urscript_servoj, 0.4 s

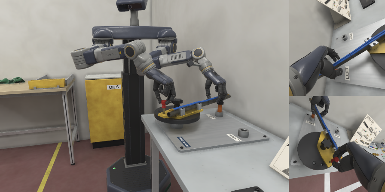R joints 17 83 -78 61 91 -62 -22, 611 5 134, 0 0 -100, 48 88 0, 12, tips 16 33 124, 25 59 125, 6 62 125, -10 43 56, -22 42 51. L joints -43 72 83 102 -54 -69 -33, 536 288 102, 0 0 -100, -91 -41 0, 34, tips 15 -22 124, 23 -71 125, 6 -71 125, -10 -41 66, -22 -39 59. Torso joints 594. Base. Camera 1326 -241 345, -94 22 -24, 23 97 -1
servoj([0.2970, 1.4468, -1.3642, 1.0582, 1.5868, -1.0766, -0.3792]) # right
rq_move(224) # right
set_thumb([0.016, 0.033, 0.124]) # right
set_index([0.025, 0.059, 0.125]) # right
set_middle([0.006, 0.062, 0.125]) # right
set_ring([-0.010, 0.043, 0.056]) # right
set_little([-0.022, 0.042, 0.051]) # right
servoj([-0.7516, 1.2579, 1.4409, 1.7750, -0.9396, -1.2043, -0.5809]) # left
rq_move(166) # left
set_thumb([0.015, -0.022, 0.124]) # left
set_index([0.023, -0.071, 0.125]) # left
set_middle([0.006, -0.071, 0.125]) # left
set_ring([-0.010, -0.041, 0.066]) # left
set_little([-0.022, -0.039, 0.059]) # left
set_torso([0.594])
set_base([0.000, 0.000, 0.0000])

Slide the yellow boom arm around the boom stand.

servoj([0.2968, 1.4712, -1.3586, 1.0599, 1.6000, -1.0934, -0.3702]) # right
rq_move(254) # right
set_thumb([0.019, 0.060, 0.113]) # right
set_index([0.021, 0.045, 0.119]) # right
set_middle([0.006, 0.047, 0.118]) # right
set_ring([-0.010, 0.043, 0.055]) # right
set_little([-0.021, 0.041, 0.052]) # right
servoj([-0.7522, 1.2560, 1.4428, 1.7746, -0.9375, -1.2026, -0.5809]) # left
rq_move(165) # left
set_ring([-0.010, -0.041, 0.067]) # left
set_little([-0.021, -0.039, 0.060]) # left
set_base([0.000, 0.000, -0.0001])
